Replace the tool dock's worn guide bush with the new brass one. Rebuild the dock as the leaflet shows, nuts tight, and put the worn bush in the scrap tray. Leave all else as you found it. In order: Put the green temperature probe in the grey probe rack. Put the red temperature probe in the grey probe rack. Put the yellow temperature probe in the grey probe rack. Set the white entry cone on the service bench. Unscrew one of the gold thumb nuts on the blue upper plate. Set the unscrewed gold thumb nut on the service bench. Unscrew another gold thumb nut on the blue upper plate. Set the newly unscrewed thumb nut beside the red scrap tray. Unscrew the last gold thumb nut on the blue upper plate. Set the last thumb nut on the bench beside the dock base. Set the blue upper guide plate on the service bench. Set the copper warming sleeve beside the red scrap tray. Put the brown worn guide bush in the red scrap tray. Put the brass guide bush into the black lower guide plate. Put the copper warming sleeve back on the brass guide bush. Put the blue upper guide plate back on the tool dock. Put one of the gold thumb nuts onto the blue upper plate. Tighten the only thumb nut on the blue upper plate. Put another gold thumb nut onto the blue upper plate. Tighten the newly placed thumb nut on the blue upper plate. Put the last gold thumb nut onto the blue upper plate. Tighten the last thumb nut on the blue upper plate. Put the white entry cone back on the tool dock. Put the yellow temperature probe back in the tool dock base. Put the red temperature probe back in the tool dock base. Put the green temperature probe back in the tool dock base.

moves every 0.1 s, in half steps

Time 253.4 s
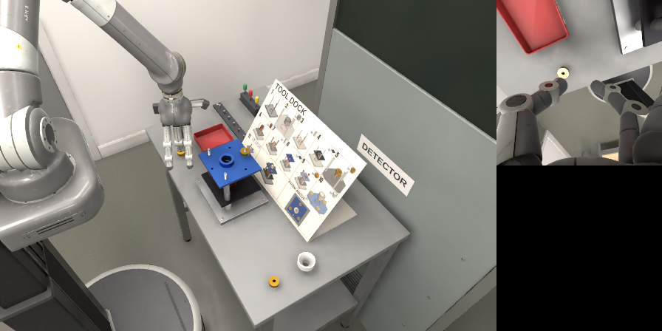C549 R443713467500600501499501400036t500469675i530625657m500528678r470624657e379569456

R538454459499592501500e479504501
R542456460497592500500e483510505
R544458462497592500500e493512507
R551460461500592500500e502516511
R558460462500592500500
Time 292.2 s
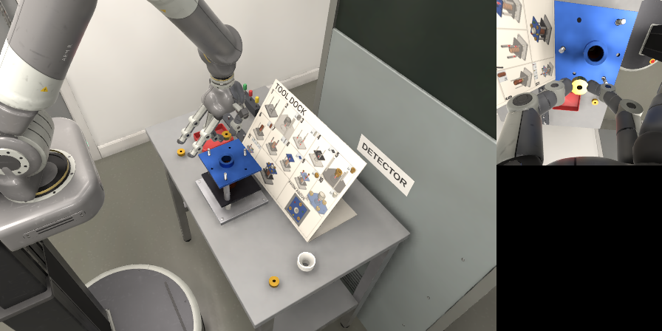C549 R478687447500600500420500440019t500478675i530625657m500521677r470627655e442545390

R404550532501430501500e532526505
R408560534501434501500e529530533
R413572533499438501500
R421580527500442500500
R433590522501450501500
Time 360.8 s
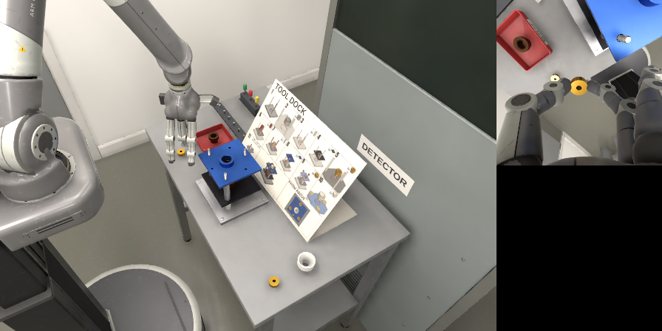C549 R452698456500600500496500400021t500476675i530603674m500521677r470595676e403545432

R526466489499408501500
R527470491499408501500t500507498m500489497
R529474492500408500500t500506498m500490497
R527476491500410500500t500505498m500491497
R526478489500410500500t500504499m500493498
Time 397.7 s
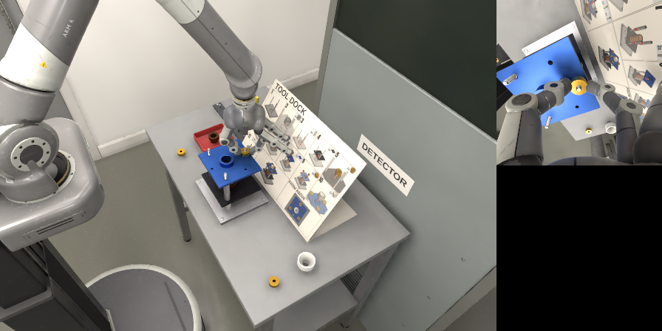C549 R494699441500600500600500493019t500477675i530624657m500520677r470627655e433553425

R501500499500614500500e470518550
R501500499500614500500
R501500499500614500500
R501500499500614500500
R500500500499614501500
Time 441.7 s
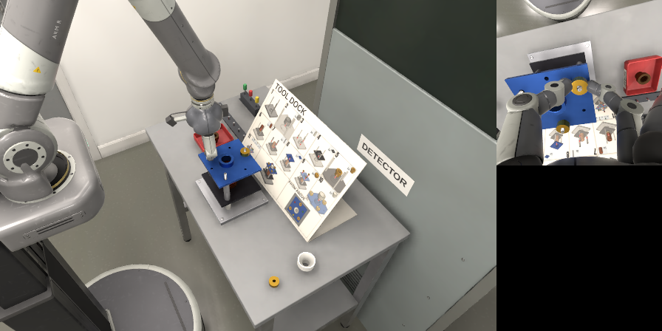C549 R467698441500600500484500599019t500478675i530626656m500521677r470626656e430543411

R501498501500608500500
R501496501500608500500e472500532
R503496500499606499500
R503498500499606499500
R503498500500608500500
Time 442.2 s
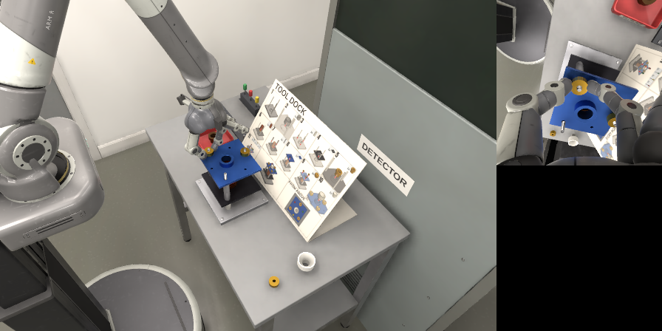C549 R467699441500600500578500563019t500478675i530626656m500521677r470626656e423544419

R503496500500608500500
R503496500499608499500
R501498499499608499500
R501498499500608500500e466512537
R503498497500606500500
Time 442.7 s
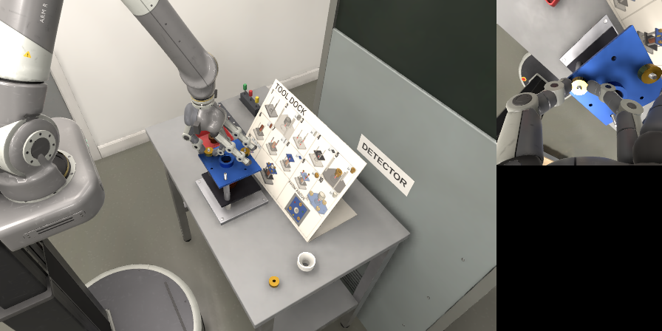C549 R467699441499600500593501464019t500477675i530626656m500520677r470626656e415546428

R501498499499606499500
R501498499499608499500
R500498497500608500500
R500496497500608500500
R500498497500608500500
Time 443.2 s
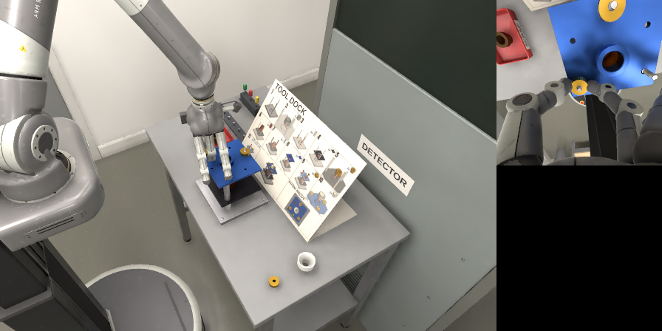C549 R467699441500600500516500401020t500478675i530626656m500521677r470626656e406552439

R500498497500608500500
R500496497500600500500
R500496500500562500500
hold
R499498499500502500500
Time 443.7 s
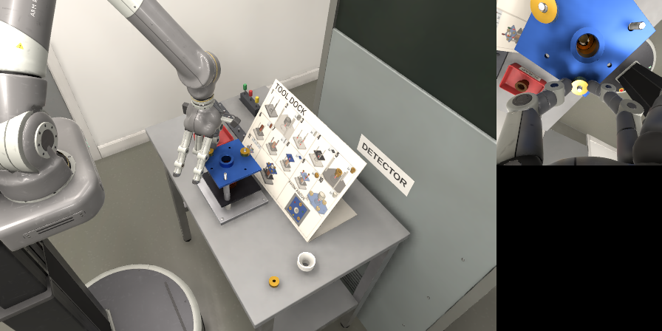C549 R467699441500600500459500409020t500477675i530626656m500521677r470626656e400557446

hold
hold
hold
R499496499500548500500
R499496499500590500500e464538537
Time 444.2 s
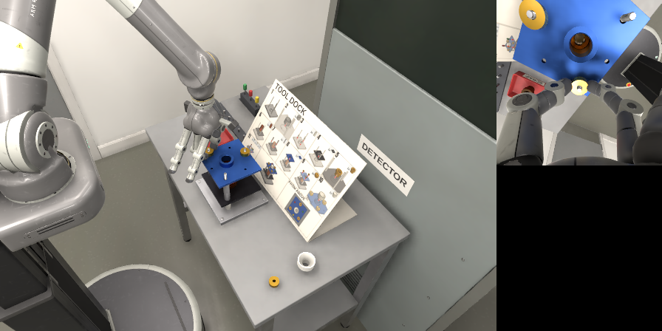C549 R467699441500600500438500421020t500477675i530626656m500521677r470626656e398559448

R499498499500566500500
R500498500500524500500
hold
hold
R497498500500550500500
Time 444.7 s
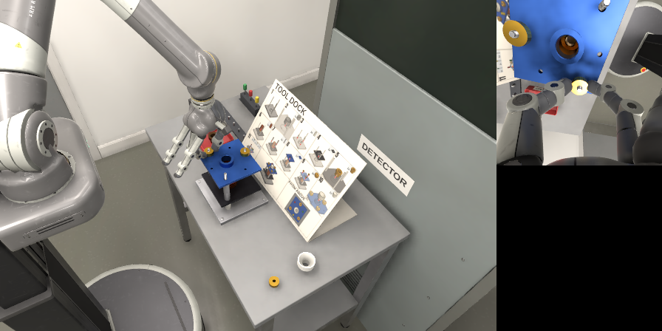C549 R467699441500600500421500438020t500477675i530626656m500521677r470626656e395563452

R499498499500590500500
R499498501500566500500
hold
R498498507
hold
Rt500517493m500473488
R498496507t500506498m500490497
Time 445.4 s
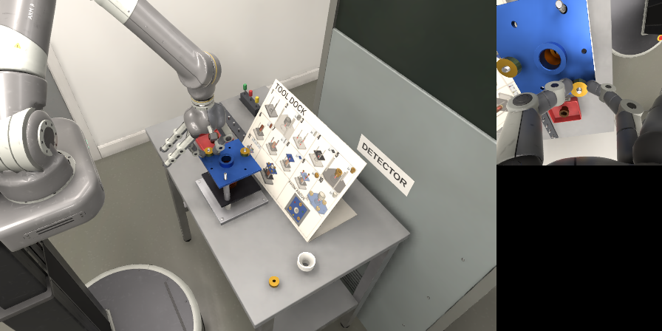C549 R467699440500600500404500473019t500478675i530626656m500521677r470626656e391569456

Rt500499500m500501500
R498496507t500498500m500502500
R497494506t500497500m500503500
R499492501500500500500t500496500m500503500
R500490500t500494500i500499501m500505500r500499501
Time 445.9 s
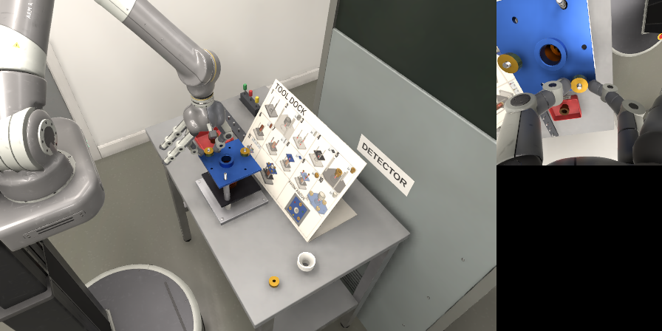C549 R467697441500600500404500473027t500474676i530626656m500525678r470626656e390568456

R500482500t500494500
R501472499500498500500t500496500
R510466490500484500500
R522468479500466500500
R538478467500444500500
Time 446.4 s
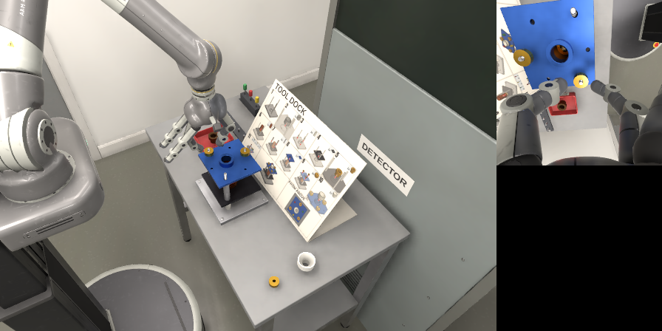C549 R469690439500600500408500461036t500469676i530625656m500529678r470625656e391562451

R548490458500424500500
R554498452500414500500
R554504449500412500500
R550510448500412500500
R548512446500412500500
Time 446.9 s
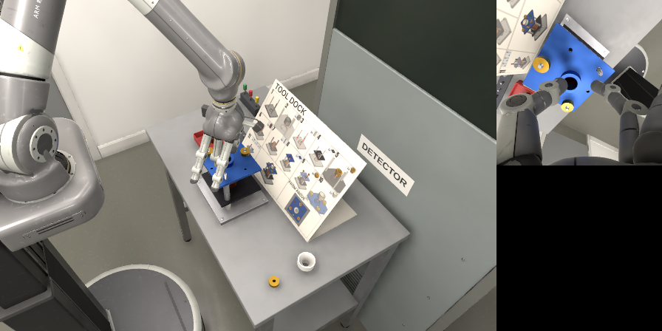C549 R483690426499600500464500407036t500469676i530625656m500529678r470625656e412553439

R545514446500412500500
R544516445501412499500
R540518443501412499500
R539520442499412499500
R537522440499412499500
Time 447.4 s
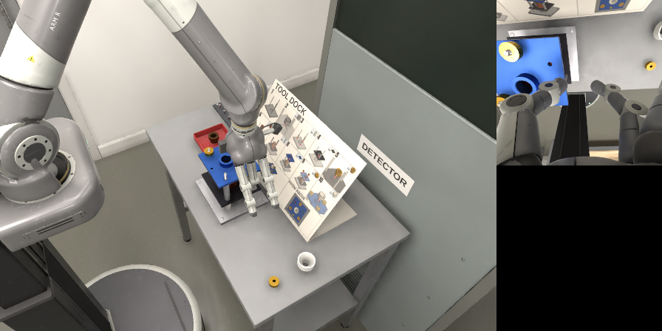C549 R495695411500600500547500412036t500469676i530625656m500529678r470625656e432551424

R534524440500412500500
R533524439503412500500
R532526437501412499500
R530526436500412500500
R526528434500412500500
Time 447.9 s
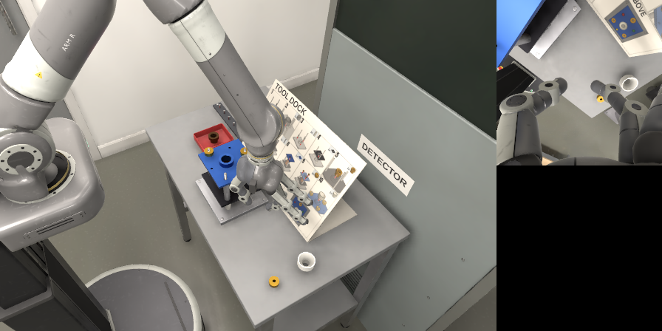C549 R503702395500600500595500470036t500469676i530625657m500529678r470625656e448553405

R525532433500412500500
R522534433501412499500
R520534434501412499500
R519536430500414500500
R518540428500414500500
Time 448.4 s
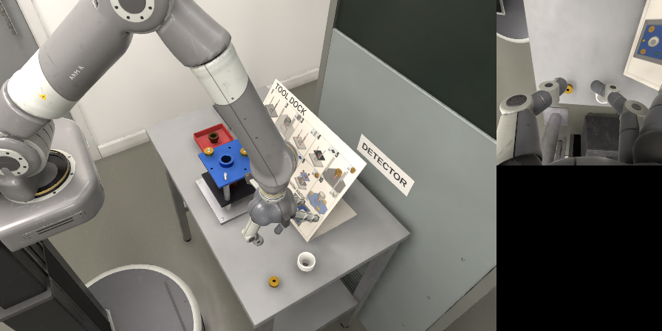C549 R510712375499600500581501559036t500469676i530625657m500529678r470625656e459559384

R515546428501414499500e532534423
R512550434501418499500e529538429
R509552442499428499500e526540431
R507548458499450499500e521536450
R502540476500472497500
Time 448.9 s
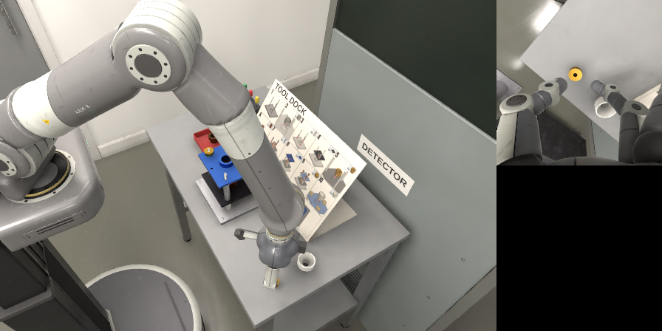C549 R514725358499600500523500597036t500469676i530625657m500529678r470625656e467569365

R499530490
R499520499500498500500
R500510500
R500506500
hold
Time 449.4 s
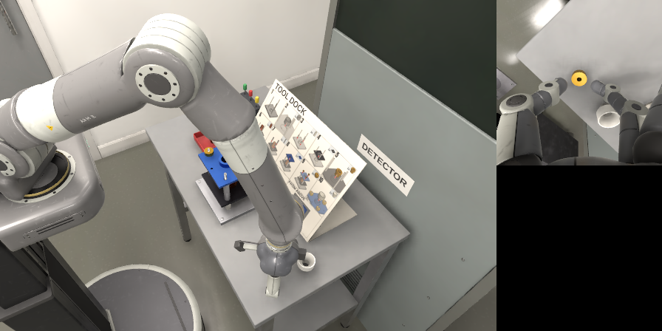C549 R513731357500600500518500598036t500469676i530625657m500529678r470625656e469573363

hold
R500500500
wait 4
R501502501
hold
R500500500
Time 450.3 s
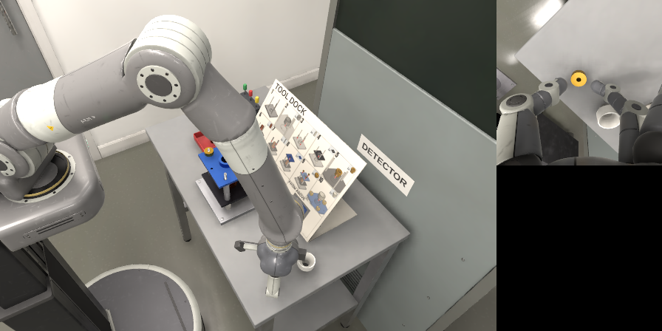C549 R514731357500600500518500598036t500469676i530625657m500529678r470625656e470574363

hold
hold
R500512500
R500524500
R500528500
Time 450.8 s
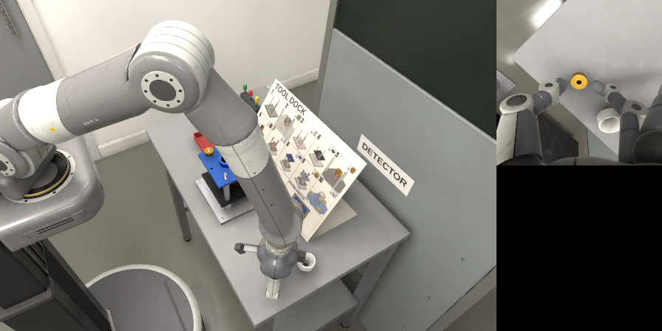C549 R514734357500600500518500598036t500469676i530625657m500529678r470625656e471576363

R500526500
R500514500
hold
hold
Rt500504500m500496500
Rm500495500
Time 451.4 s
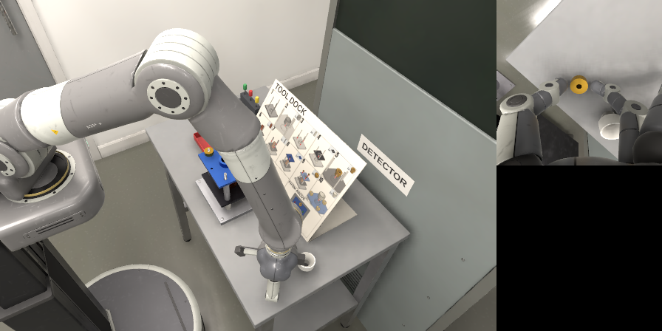C549 R514737357500600500518500598033t500470676i530625657m500527678r470625656e472578362

Rt500504500
Rt500504500m500496500
Rt500503499i500499501m500495498r500499501
Rt500512496i500496503m500481493r500496503
Rt500502500i500499500m500496499r500499501
Rt500510497i500498502m500487496r500498502
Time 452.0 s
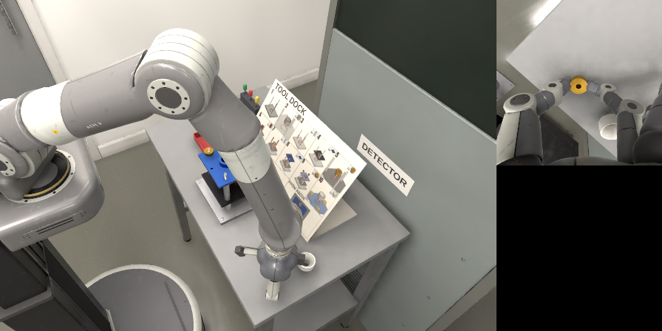C549 R514737357500600500518500598022t500475675i530622659m500520677r470622659e472578362

R500500500t500517494i500492506m500476490r500493506
Rt500519493i500492506m500472488
Rt500517494i500492506m500474490r500491507
R500496500t500515495i500492505m500477491r500492506
R500492500t500513496i500492505m500480493r500492505
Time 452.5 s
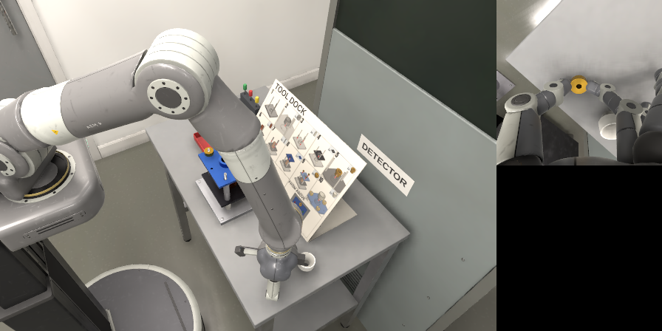C549 R514737357500600500518500598020t500476675i530614665m500520677r470614666e472578362

R500488500t500511497i500492505m500483494r500492505
R499480501t500509497i500492505m500486495r500494504
R497466503500498500500t500507498i500492505m500489496r500493504
R494450508500492500500t500505498i500492504m500491497
R488430522500478500500t500504499i500492504m500493498r500496502
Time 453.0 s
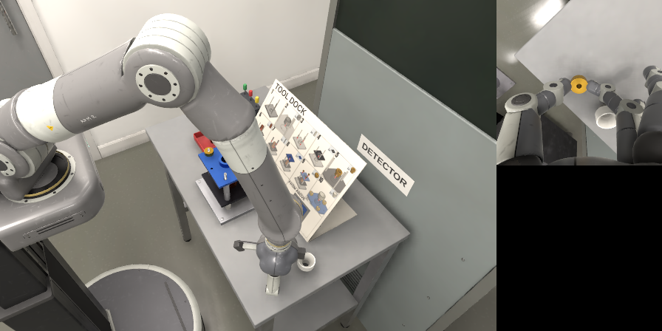C549 R513729358500600500515500599021t500476675i530601673m500521678r470603673e469572363

R480414538500464500500t500503499m500494498r500497501
R470410553500450500500i500498501
R463414565500438500500i500501500
R460420574500430503500i500503499m500495498
R458424578500426503500
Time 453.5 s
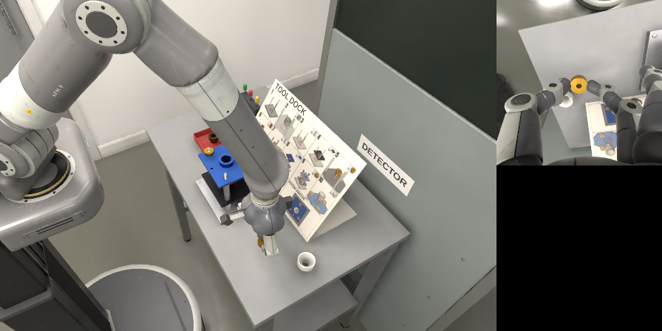C549 R505706373501600500465500594022t500475676i530598675m500521678r470599674e453552367

R456430582499422501500e441448522
R454436585499420501500t500506498i500499500m500491497r500499500e444454522
R452442589500416503500t500507498i500497501m500490497r500497501e447462517
R451446590501414501500i500497501m500489497e452468513
R451454590501414501500t500507498i500497501r500497502e460474513
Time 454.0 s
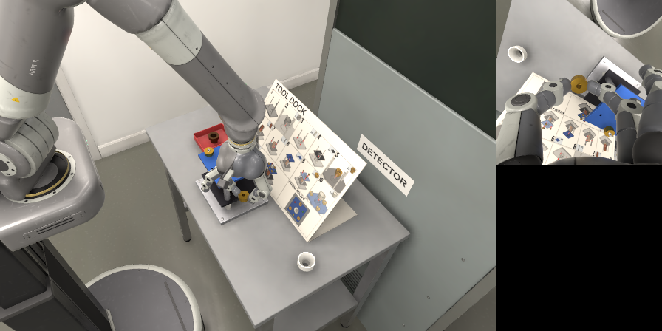C549 R492688397501600499409501542022t500476675i530597675m500521678r470597675e437540373

R452464589500416503500i500498501m500490497
R456482582500424503500t500505498m500491497r500498501
R464498570501434501500t500504499m500493498r500499500
R475516546501454501500t500503499i500503499m500494498r500503499
R484528526501476501500i500505498m500495498r500506497
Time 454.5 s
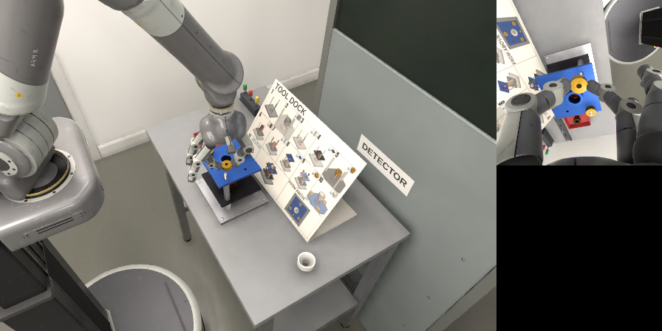C549 R481685416500600499403500477022t500475675i530596676m500521678r470596676e435538377

R493528513501490501500i500507497r500508496
R500520503i500507496m500496498r500507496
R500514500t500504499m500494498
R500508500t500505499i500501499m500492498r500501500
Rt500507498i500496502m500489497r500496502
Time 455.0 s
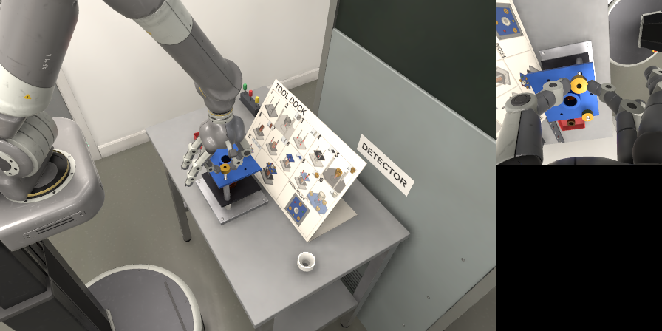C549 R480690418500600500404500473022t500475675i530604671m500521678r470605671e439541378

Ri500494503r500493503
Ri500493504m500490497
Rt500505499m500493498r500496502
Rt500504499i500508496m500494498r500509496
Ri500520488r500519489
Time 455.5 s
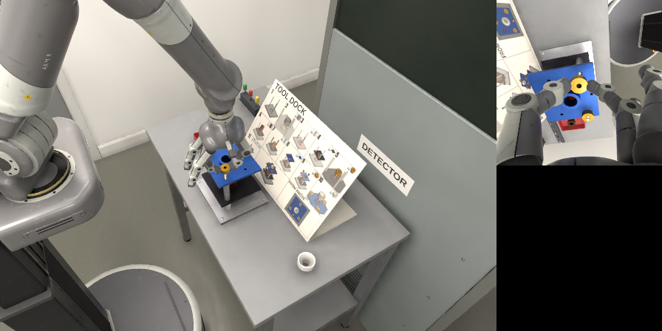C549 R480690418500600500404500473022t500475676i530598675m500521678r470599674e439541378

Ri500520487r500520487
Ri500519486r500519486
Ri500513489r500513489
hold
hold
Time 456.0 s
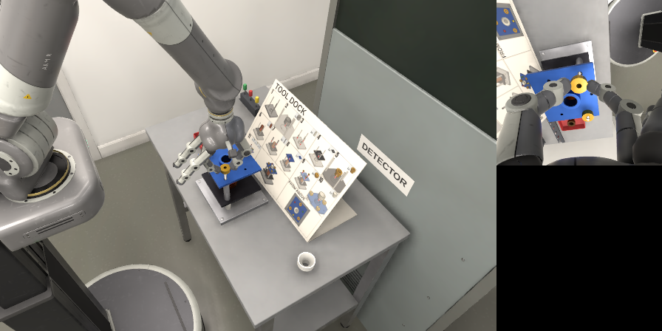C549 R480690418500600500404500473022t500475676i530624657m500521678r470624657e439541378

hold
hold
hold
R499504499
R497508500
R497512500
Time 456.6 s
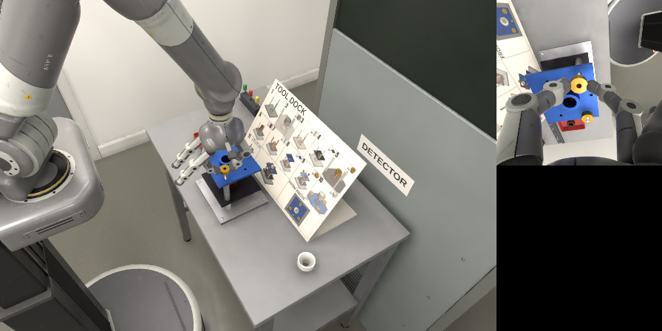C549 R480692418500600500404500473022t500475676i530626655m500521678r470626655e440541378

R500512500
R500510500
R500508500
R500508500
R500508500
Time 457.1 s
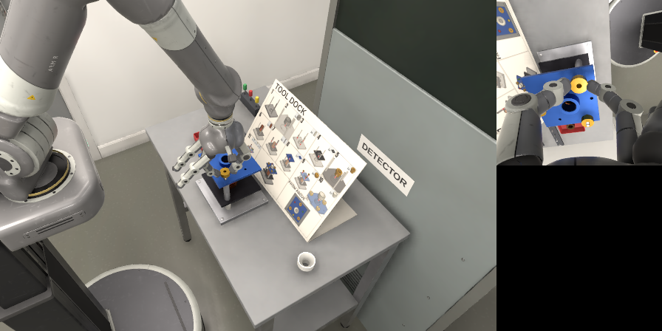C549 R480694418500600500404500473022t500475676i530626655m500521678r470626655e442543379

hold
hold
hold
R500506500
R500512500
R500512500
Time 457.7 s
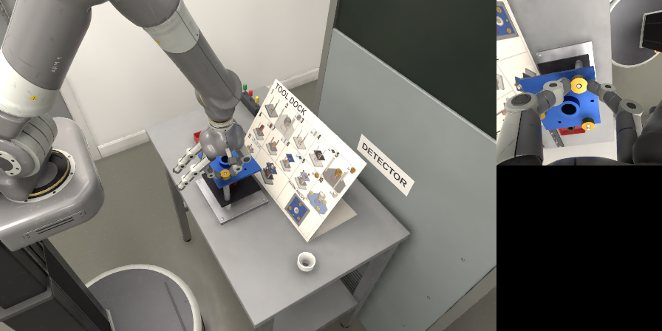C549 R480697418500600500404500473022t500475676i530626655m500521678r470626655e443544380

R500508500
hold
hold
R500502500500548500500
R501502501500594500500
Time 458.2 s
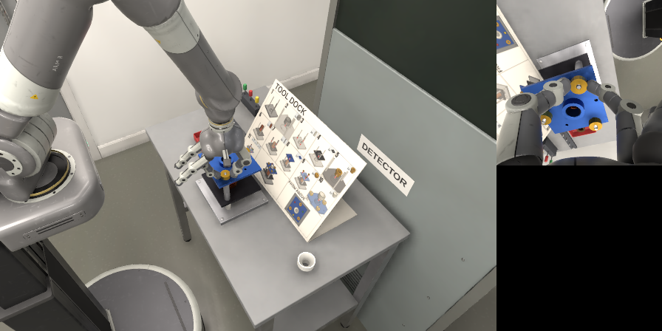C549 R480697418500600500400500498022t500475676i530626655m500521678r470626655e443544381

R501502501500610500500
R501502501500610500500
R503500500500610500500
R503500500499610499500
R501502499499610499500
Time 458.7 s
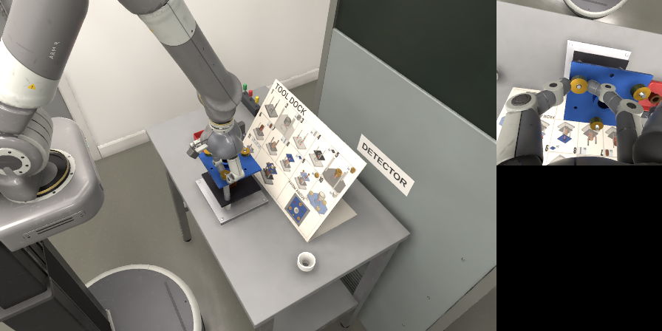C549 R481697418500600500450500586022t500476676i530626655m500521678r470626655e440543390

R501500499500610500500
R501500499500610500500e483500538
R501502499500610500500
R500500500500610500500
R501500499500608500500
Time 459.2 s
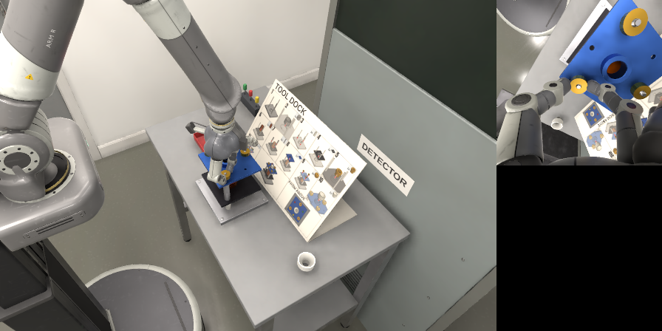C549 R481697418500600500552500586021t500475676i530626655m500521678r470626655e436542400

R501502499500608500500
R500502500499610499500
R499500499499610499500
R500500500500608500500
R500502500500608500500
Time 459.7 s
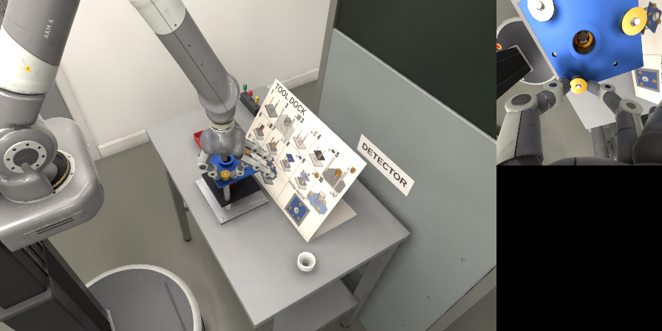C549 R481697417500600500600500497021t500475676i530626655m500520678r470626655e431543409

R500502500500610500500
R499500501500610500500e479510545
R499500501500610500500
R499502501499608499500
R500502500499608499500
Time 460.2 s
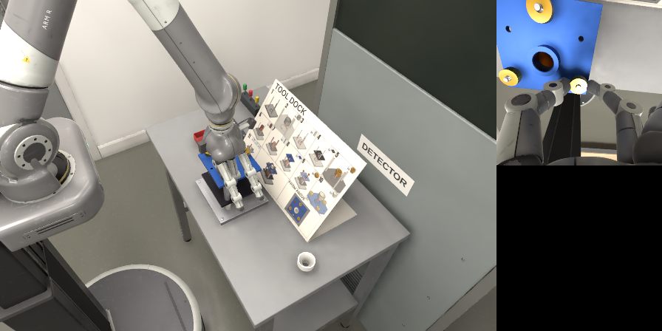C549 R480697417500600500546500411021t500475676i530626655m500520678r470626655e426546421

R500500500500610500500
R501502501500610500500
R501502501500608500500
R500500503500610500500
R499502501499610501500
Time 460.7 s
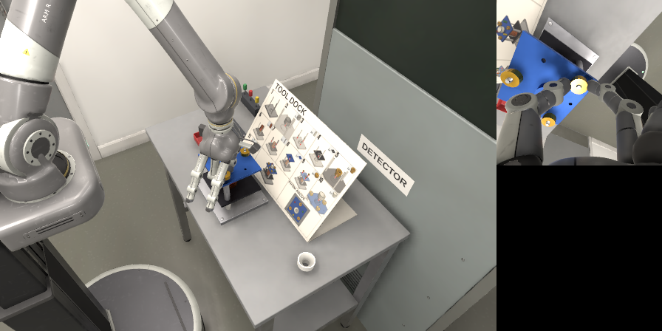C549 R480697418500600500444500417022t500476676i530626655m500521678r470626655e419552434

R500502500499610501500
R501500501499608499500
R501502501499608499500
R501502501500610500500
R501500501500602500500
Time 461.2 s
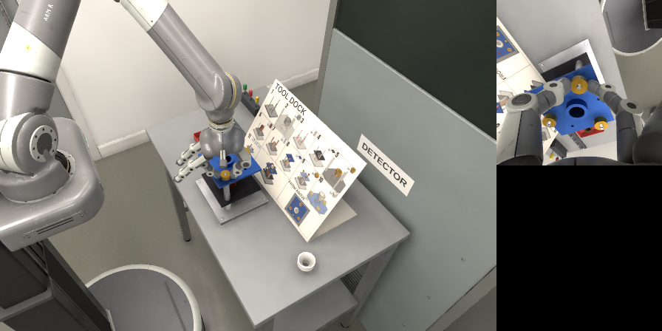C549 R480698418500600500400500508022t500476676i530626655m500521678r470626655e412564449

R501500501500562500500
R500502500500520500500
hold
R500500500
Rt500503499m500495498
Rt500501500m500498500
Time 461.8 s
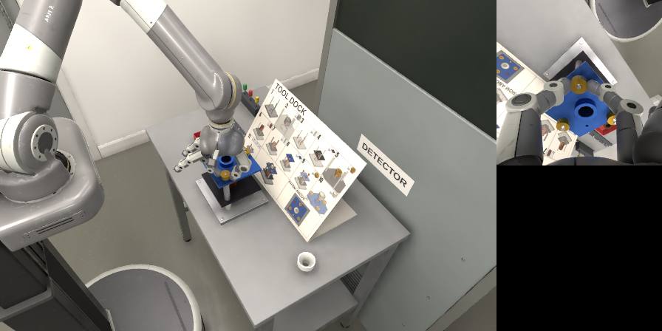C549 R480698418500600500403500526022t500476676i530626655m500521678r470626655e410568452

R500498500500492500500t500499500m500501500
R501490499500452500500t500498500m500502500
R500484497500408500500t500496500m500503500
R500486494500390500500t500496500m500504500
R500490497500388500500
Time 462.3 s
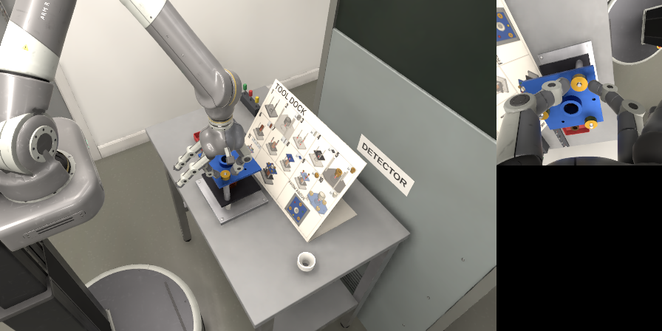C549 R480695417500600500405500468028t500472676i530626655m500525678r470626655e413559444

R500496500500386500500i500500501m500503500r500500501
R500498500500386500500i500499501r500499501
R500498500500388500500
R500498500500388500500
R500500500500388500500
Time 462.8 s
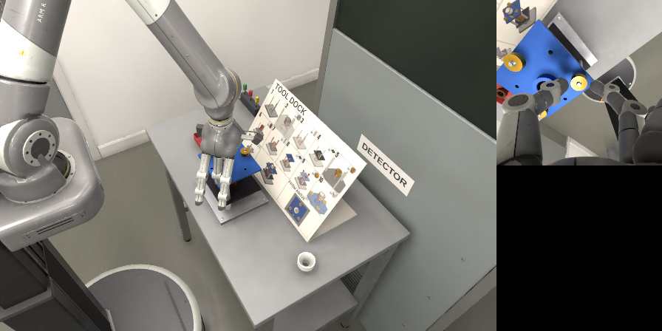C549 R480695417500600500485500401033t500471676i530625656m500527678r470625656e419548429

R501500501500388500500
R503500500499388501500
R500500500499388501500
R500500500501388501500
R499498499501388501500
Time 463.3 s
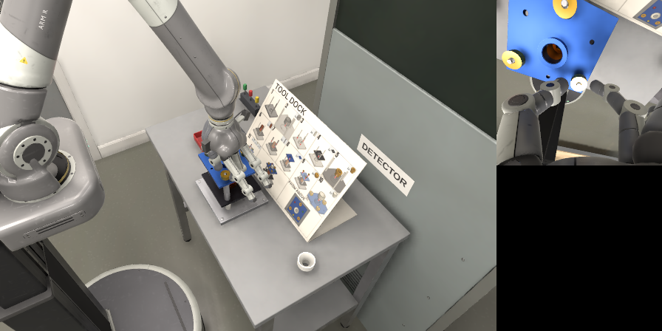C549 R481695418500600500581500442033t500471676i530625656m500527678r470625656e426543416

R501498499500388500500
R500500500500388500500
R499500501501388501500
R499500499501388501500
R501500499500390500500
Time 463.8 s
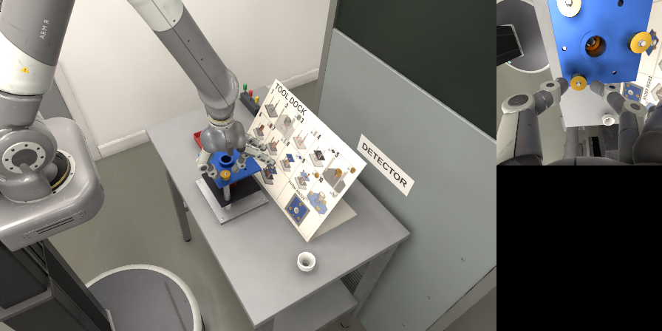C549 R481695418500600500589500545033t500471676i530625656m500527678r470625656e431541405

R500500500500388500500
R499500501500388500500
R500500500500388500500
R500500500500388500500
R500500500500388500500e511500473
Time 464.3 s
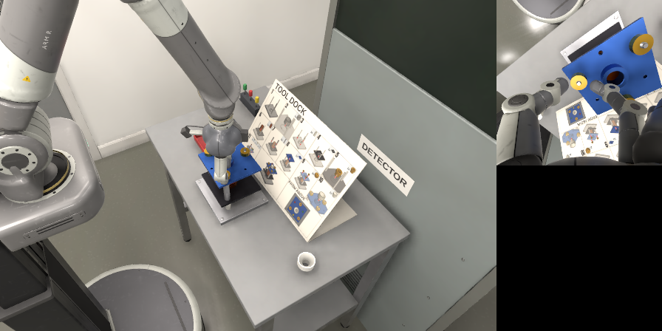C549 R481695418500600500501500600033t500471676i530625656m500527678r470625656e435541395

R499500499500388500500
R499500499500388500500
R500500500500388500500
R500500500499388501500
R500506500499388501500
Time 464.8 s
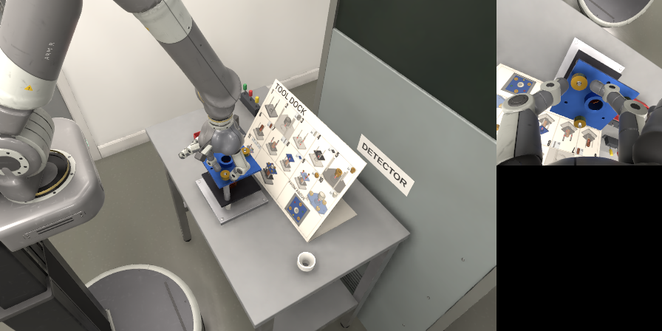C549 R480695418500600500412500547033t500471676i530625656m500527678r470625656e438541387

R500512500500388500500
R501514499501388501500
R501512499501396501500
R500508500500438500500
R499502501500480500500
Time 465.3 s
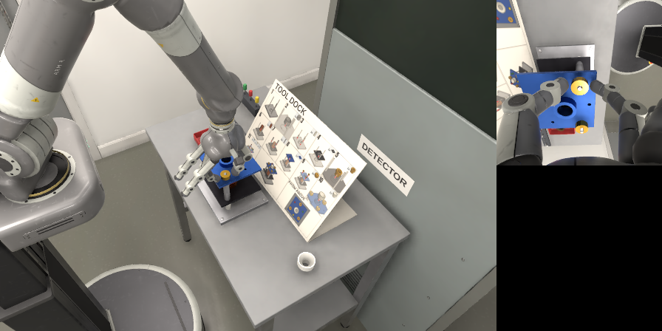C549 R481698417500600500410500457033t500471676i530625656m500527678r470625656e445545379

hold
hold
R500500497
hold
hold
R499500499
